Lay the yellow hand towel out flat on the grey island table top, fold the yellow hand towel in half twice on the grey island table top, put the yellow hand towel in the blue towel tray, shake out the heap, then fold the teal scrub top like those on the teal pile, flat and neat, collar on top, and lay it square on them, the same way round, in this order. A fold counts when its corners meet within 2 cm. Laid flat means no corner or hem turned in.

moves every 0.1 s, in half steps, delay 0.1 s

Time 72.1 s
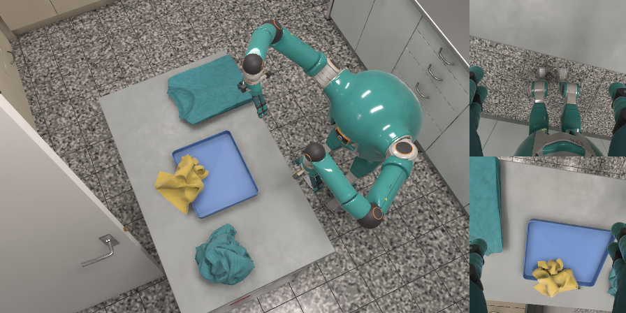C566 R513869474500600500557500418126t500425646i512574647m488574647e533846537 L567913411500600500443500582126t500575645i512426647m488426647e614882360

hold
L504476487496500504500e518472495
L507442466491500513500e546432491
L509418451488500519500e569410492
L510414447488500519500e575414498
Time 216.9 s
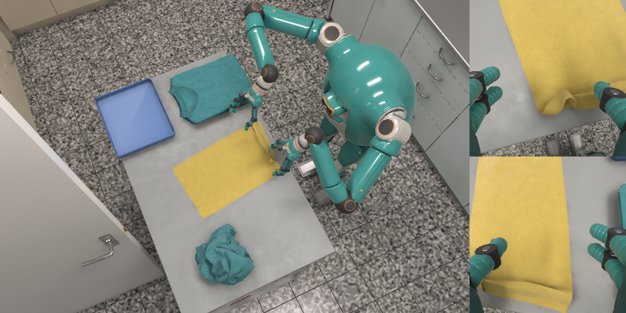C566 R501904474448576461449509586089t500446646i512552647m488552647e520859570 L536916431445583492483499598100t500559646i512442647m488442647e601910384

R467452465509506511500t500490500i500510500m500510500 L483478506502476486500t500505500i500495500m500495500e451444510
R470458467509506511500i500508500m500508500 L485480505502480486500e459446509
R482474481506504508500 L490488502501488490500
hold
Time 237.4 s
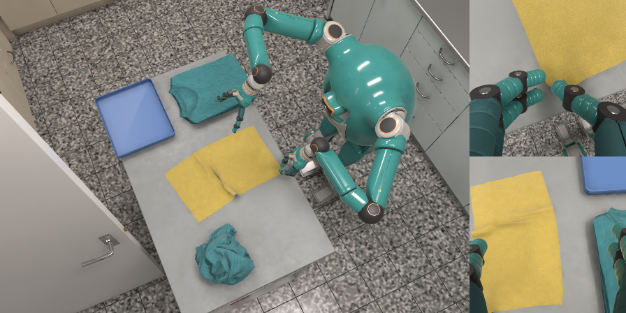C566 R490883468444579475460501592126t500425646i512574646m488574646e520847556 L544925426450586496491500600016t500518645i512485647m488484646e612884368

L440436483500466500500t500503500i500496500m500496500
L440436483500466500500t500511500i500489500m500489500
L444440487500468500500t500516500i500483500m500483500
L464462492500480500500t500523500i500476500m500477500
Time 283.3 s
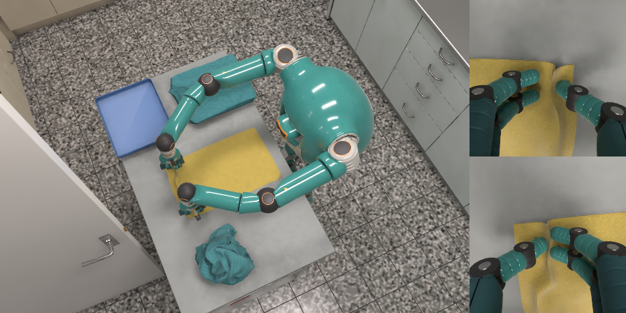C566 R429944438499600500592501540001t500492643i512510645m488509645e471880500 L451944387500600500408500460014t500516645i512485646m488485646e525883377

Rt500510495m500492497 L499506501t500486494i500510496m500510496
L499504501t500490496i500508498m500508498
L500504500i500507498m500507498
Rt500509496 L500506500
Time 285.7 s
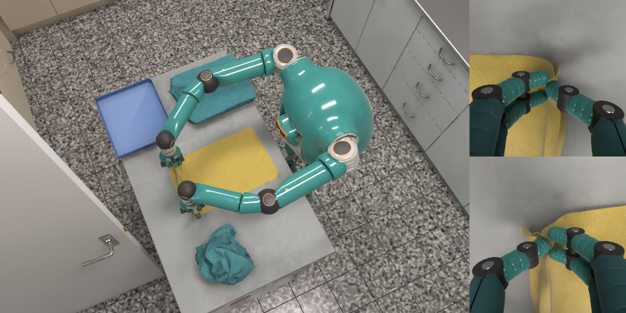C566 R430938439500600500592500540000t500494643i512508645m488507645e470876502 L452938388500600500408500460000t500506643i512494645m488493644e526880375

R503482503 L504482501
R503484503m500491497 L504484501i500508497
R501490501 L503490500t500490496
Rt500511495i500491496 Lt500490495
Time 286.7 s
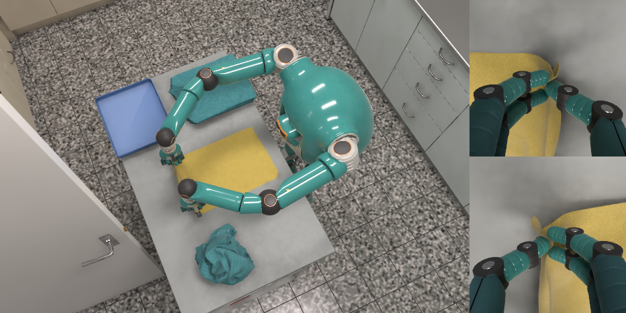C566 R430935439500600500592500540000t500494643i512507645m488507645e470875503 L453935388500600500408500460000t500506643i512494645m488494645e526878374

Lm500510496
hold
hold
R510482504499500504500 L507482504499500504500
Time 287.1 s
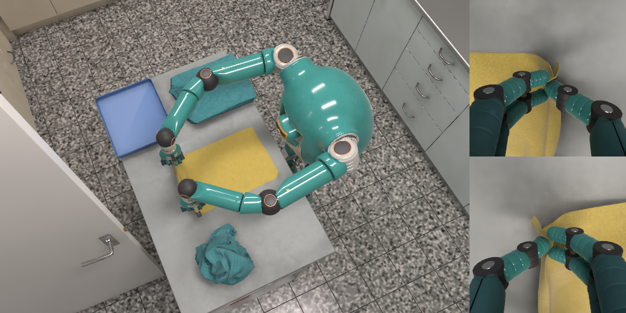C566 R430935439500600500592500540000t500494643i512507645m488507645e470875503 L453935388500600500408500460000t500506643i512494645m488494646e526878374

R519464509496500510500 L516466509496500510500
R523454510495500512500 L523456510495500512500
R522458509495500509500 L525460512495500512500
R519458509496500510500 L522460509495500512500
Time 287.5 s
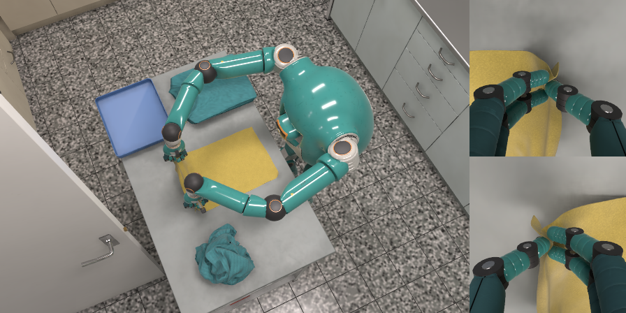C566 R434928441493600497591508540000t500494643i512507645m488507645e468872510 L456928390493600497408493460000t500506643i512494645m488494646e530876368

R519460509495500512500 L522462509496500510500
R527462511495500512500 L526462513495500512500
R535464515494500513500 L533464517495500514500
R539466516494500513500 L538466518495500514500
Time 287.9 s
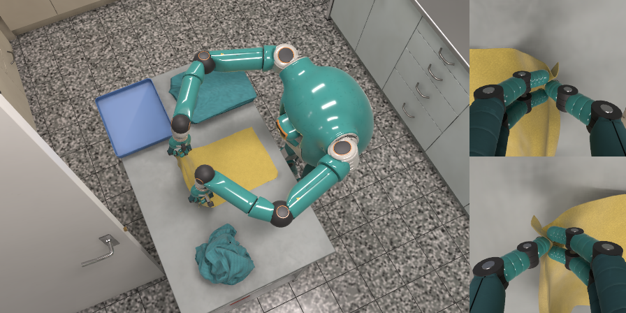C566 R440918443482598492590519539000t500494644i512507645m488507645e468866520 L462918393482598492410481461000t500506643i512494645m488494646e536872359

R535470515494500513500 L536470514494500513500
R522482509 L522482509496500507500
R507494504500500503500
R500500500 L500500500
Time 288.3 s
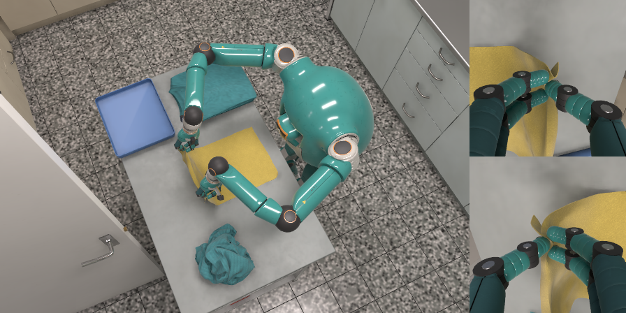C566 R445914445476597490588526539000t500494644i512507645m488507645e468864525 L467914395476596489412474462000t500506643i512494645m488494646e540870356

hold
hold
L500500500
hold
R500500500
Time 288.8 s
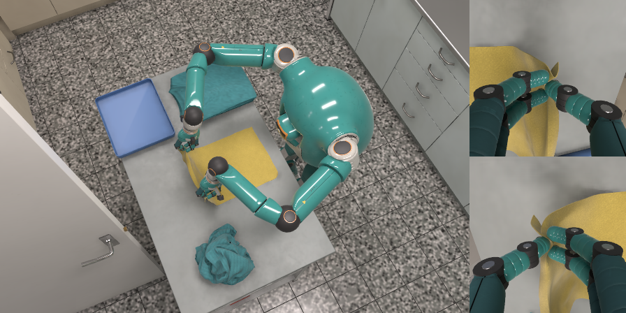C566 R445914445476597490588526539000t500494644i512507645m488507645e468864525 L467914395476597490411474462000t500506643i512494645m488494646e540870356

R500498500
hold
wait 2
B497500500
B487500500
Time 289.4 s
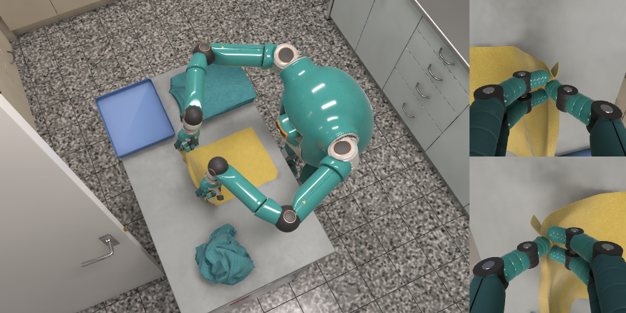C566 R445913445476597490588526539000t500494644i512507645m488507645e468863525 L467914395476597490411474462000t500506643i512494645m488494646e540870356

B473499499
B459498499
B448498499
B441498499
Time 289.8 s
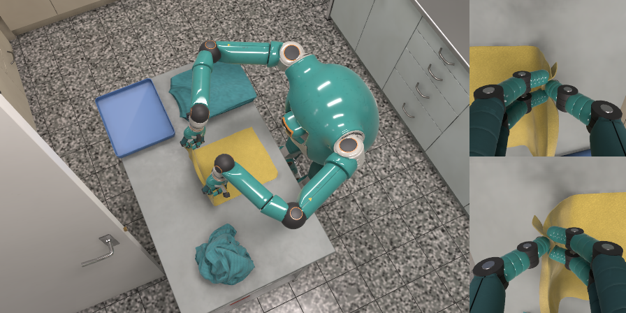C566 R456914451476597490589526539000t500494644i512507645m488507645e482863532 L478914400477597490411474462000t500506643i512494645m488494646e554870363

B439498499
B441498499
B445499499
B453499499
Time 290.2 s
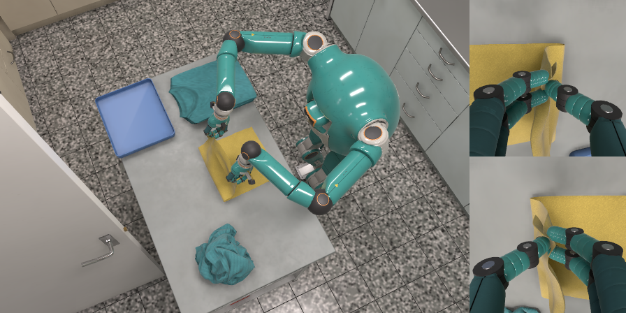C566 R480913463476597490589526538000t500494644i512507645m488507645e506863544 L502914412476597490411474462000t500506643i512494645m488494646e577870374

B465499499
B478499500
hold
hold
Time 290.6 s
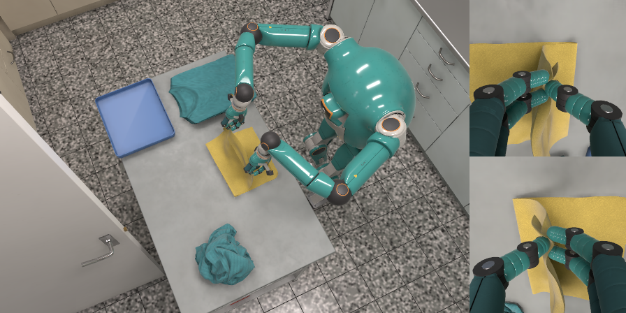C566 R493913469476596490589526538000t500494644i512507645m488507645e516864549 L515913418476596490411474462000t500506643i512494645m488494646e587870379

hold
hold
hold
hold
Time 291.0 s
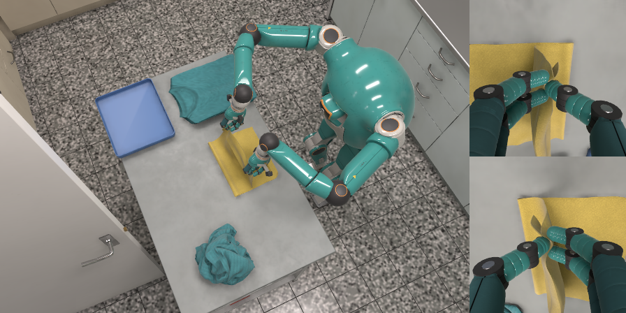C566 R492914468476597490589526538000t500494644i512507645m488507645e515863548 L514914417476597490411474462000t500506643i512494645m488494646e586870379

hold
R499502499
hold
hold
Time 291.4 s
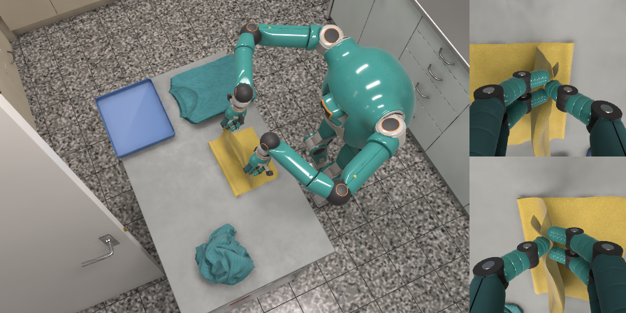C566 R492914468476597490589526538000t500494644i512507645m488507645e515864548 L514914418476597490411474462000t500506643i512494645m488494646e586870379

R511508502499500504500 L511508502499500504500
R523518505495500509500 L522518506496500510500
R529522507495500512500 L527522506495500512500
R526520507496500510500 L527520506496498510500
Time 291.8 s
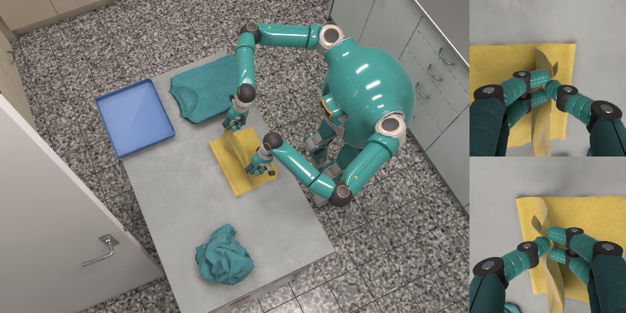C566 R495916469472595488587531538000t500494644i512507645m488507645e515865551 L517916418472595488412469463000t500506643i512494645m488494646e589872376

R526520507495500509500 L527522506496498510500
R526522507495500509500 L527524506495500509500
R524522506495500512500 L526520507495500509500
R524522506495498512500 L524518506496500510500
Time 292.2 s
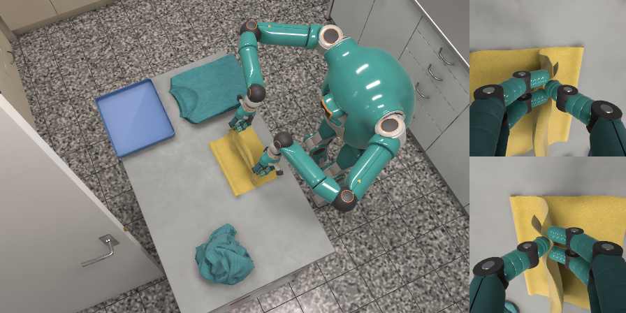C566 R500920471465592485585538537000t500494644i512507645m488507645e516867554 L522921420465592484415462463000t500506643i512494645m488494646e593875373

R526524507496498510500 L523522507496500510500
R525526509496500510500 L522526509496500510500
R522528509496502510500 L523528510496500510500
R522530509495500509500 L523526510496500510500
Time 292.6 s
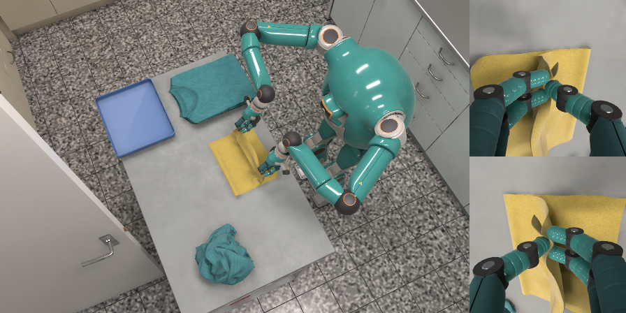C566 R505926472457588481581547535000t500494644i512507645m488507645e516871556 L527926421458589482419454465000t500506643i512494645m488494646e596878371

R525528509495500509500 L522526509495500509500
R522526509498500509500 L520526507495500509500
R513514504497500506500 L513516504
L504506501
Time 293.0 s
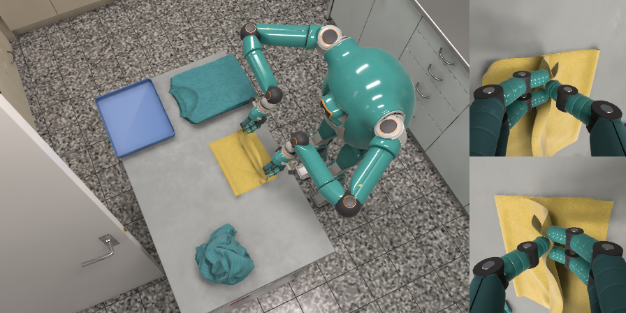C566 R510931474452585479578553534000t500494644i512507645m488507645e516875557 L532931423452585479422447466000t500505643i512494645m488494646e597882371

hold
R499500501
hold
hold
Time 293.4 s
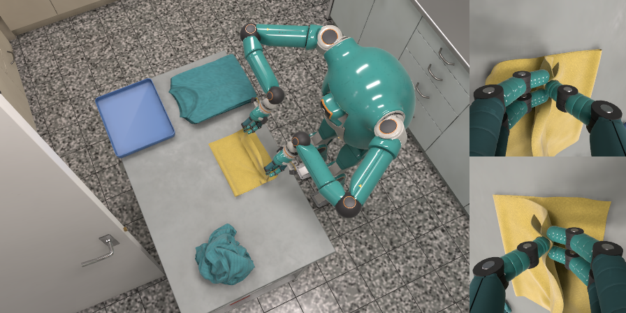C566 R510931474451585478578553534000t500494644i512507645m488507645e516875558 L532931423452585479422447466000t500505643i512494645m488494646e597882371

hold
R499498499 L497496500
R481482494503500497500 L481478494501500499500
R465462488504500496500 L465458488501498496500
R455450487503500494500e500462494 L458448484503498494500
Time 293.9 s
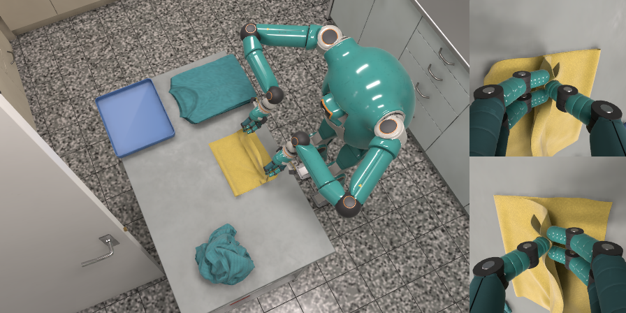C566 R507929473452586480578552534000t500494644i512507645m488507645e516872557 L529928422453586479422448466000t500505643i512494645m488494646e596879371

R453450487503500494500 L460450485503500494500
R455448487503500494500 L460450485503500494500
R458448484503500494500 L460448485503500494500
R457448485503500494500 L458448484503500494500
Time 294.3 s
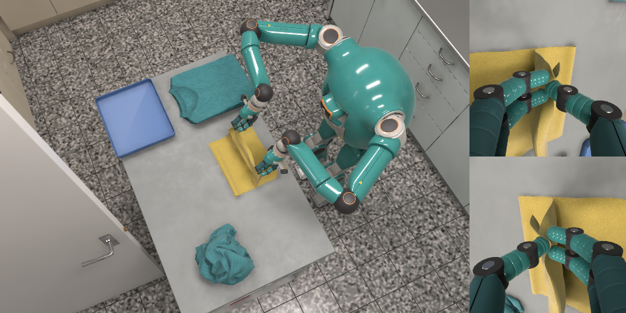C566 R498918470456588481581548535000t500494644i512507645m488507645e516865555 L520917419457588481419453464000t500505643i512494645m488494646e592873373

R455450487503500494500 L458450484503500494500
R453450487503500494500 L460450485503500494500e482466516
R453452487503500497500 L458450486503500497500
R455466484503500497500 L455464481503500497500
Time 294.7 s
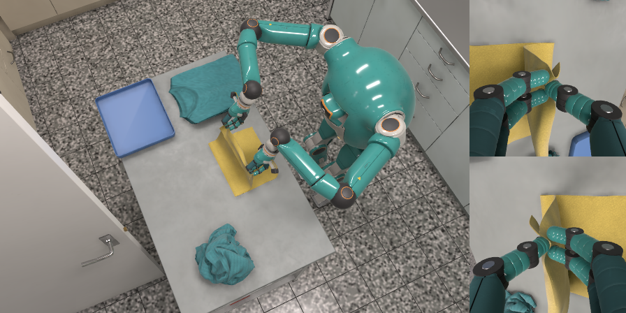C566 R489908467460590483583543536000t500494644i512507645m488507645e516862552 L513908416461590482418457464000t500506643i512494645m488494646e589868376

R455482481503500494500 L452482478503500494500
R452488478503500494500 L451490480
R451488480501500496500 L450488481501500496500
R454488480501500496500 L449488478501500496500
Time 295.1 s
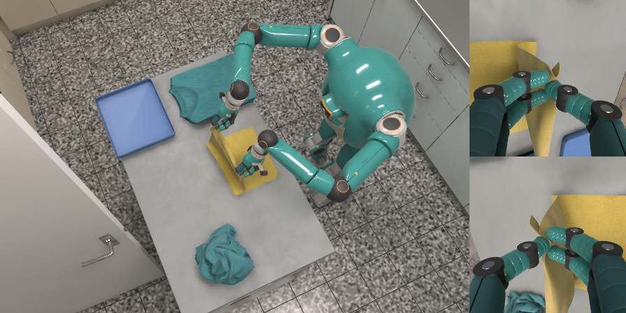C566 R478903463464592485584539537000t500494644i512507645m488507645e516860543 L501902411464592484416461463000t500506643i512494645m488494646e583864382

R454488480501500496500 L449486478501500496500
R452486478503500497500 L449488478501500496500
R457490479503500497500 L457490482501500496500
R485504492500500500500 L488506495500500500500
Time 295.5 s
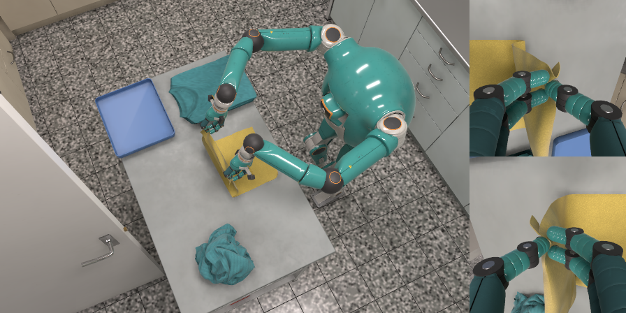C566 R468900458468594487586535538000t500494644i512507645m488507645e517858532 L490899407468594486414465462000t500506643i512494645m488494646e577862391

R517522508497500506500 L519522509497500506500
R533530517 L533530514496500507500
R536530517497500506500 L535530515497500506500
R533532514497500506500 L533532514499500504500
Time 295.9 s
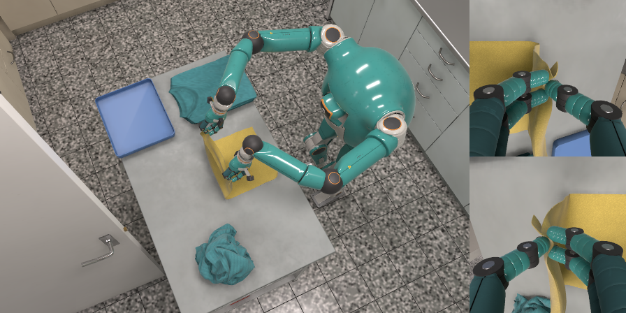C566 R471904460465593486585537538000t500494644i512507645m488507645e516861539 L494904408465592484415462463000t500506643i512494645m488494646e581866385

R530532514497500506500 L532532513497500506500
R530530514497500506500 L533530514497500506500
R533528514497500506500 L535530515499500504500
R533528514499500504500 L532532515499500504500
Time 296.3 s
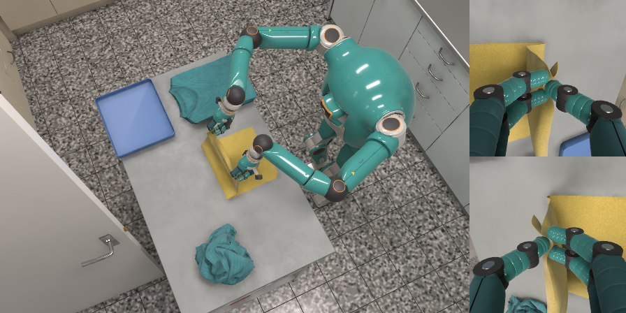C566 R478911463461591484583542537000t500494644i512507645m488507645e515864546 L501910411461591483417458464000t500505643i512494645m488494646e585870380

R530528514497500503500 L530530514499500504500
R530532514497500503500 L529530513499500504500
R532532513497500506500e501506523 L530530511497500506500
R530530511497500506500 L530528511497500506500
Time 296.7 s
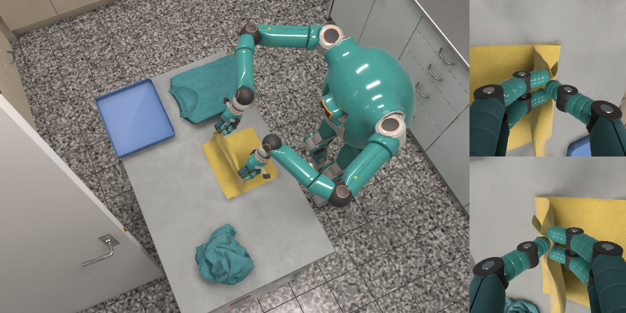C566 R484916465458589482582545536000t500494644i512507645m488507645e515866550 L507916414458589482418455464000t500505643i512494645m488494646e588873377

R529526510497500506500 L530526511499500504500
R527526511499500504500 L527526511499500504500
R526528513499500504500 L526528513497500506500
R525528512497500506500 L526530513497500506500
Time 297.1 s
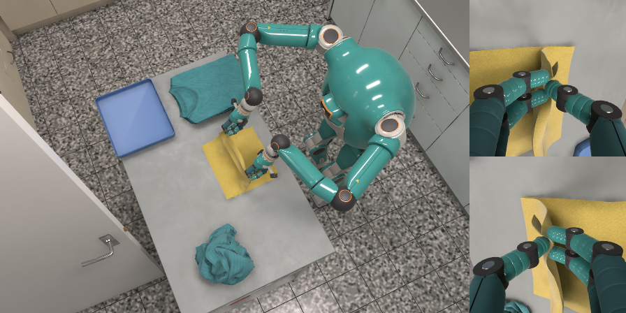C566 R491923468454587481579550535000t500494644i512507645m488507645e515869555 L514923417454587480421450465000t500505643i512494645m488494646e592877374

R525528512497500506500 L526530510497500506500t500489494
R525528512497500506500 L525528509497500506500
R525528512497500506500 L523528510497500506500
R526530513497500506500 L525528512497500506500
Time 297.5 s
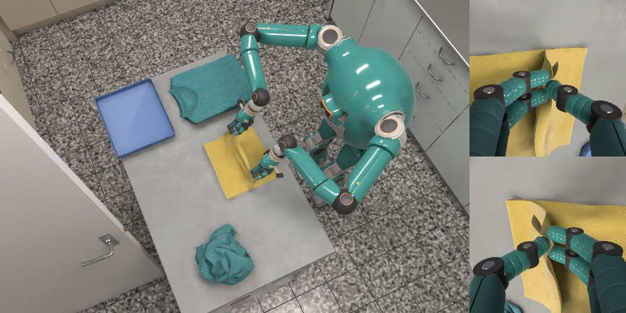C566 R496929471450584479577554534000t500494644i512507645m488507645e516873557 L519929419450584478423446466000t500505643i512494645m488494646e594881373

R527528511497500506500 L526528513
R526528510499500504500 L526528513499500504500
R525526509499500504500 L525526512497500506500
R516518506 L516518506e503506500
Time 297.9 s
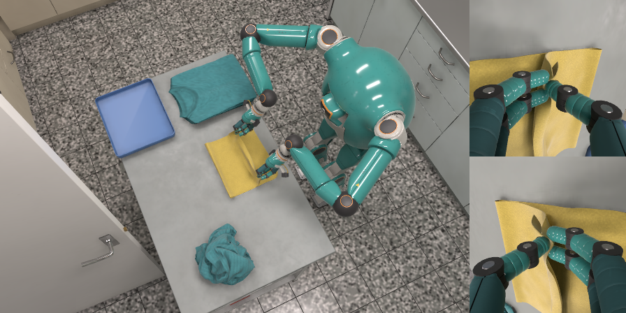C566 R502935473447582477575558533000t500494644i512507645m488507645e516877559 L524935422447582477425442467000t500505643i512494645m488494646e596886372

R506506503499500501500
hold
hold
hold
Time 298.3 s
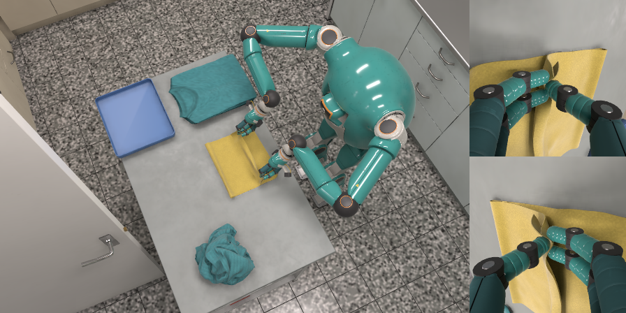C566 R503937474446581477574559533000t500494644i512507645m488507645e516878559 L526936422446581476426441467000t500505643i512494645m488494646e596885372

hold
hold
R497500500
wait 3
R506504503 L509504505499500501500
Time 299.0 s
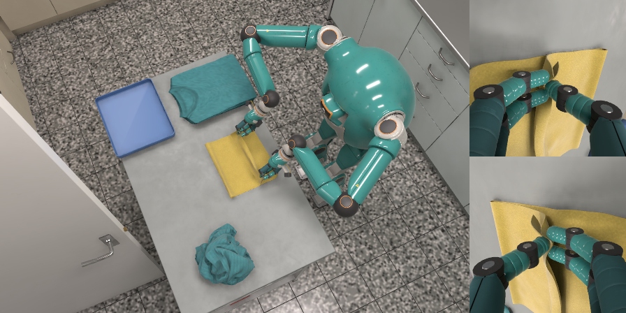C566 R503937474446581477574559533000t500494644i512507645m488507645e516878559 L526936422446581477426441467000t500505643i512494645m488494646e596885372

R512508505499500501500 L519508509
R516510506 L523510510499500501500
R516508506499500504500 L522510509499500501500
R516508506 L520510510500500503500
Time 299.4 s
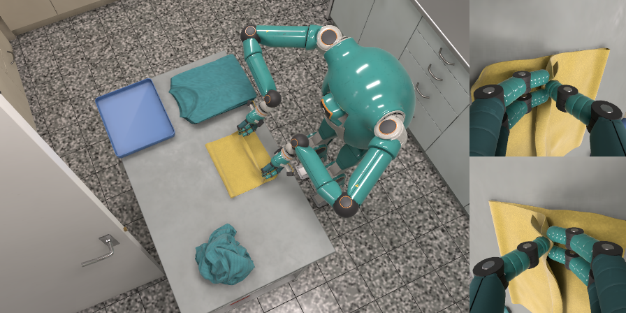C566 R505938475445580476574560532000t500494644i512507645m488507645e517880559 L529938424445580476427440468000t500505643i512494645m488494646e596887372

R517510508499500501500e500502503 L520510510500500503500
R517510508499500501500 L520510507497500503500
R514508505 L520510507
R510506504499500501500 L512506505
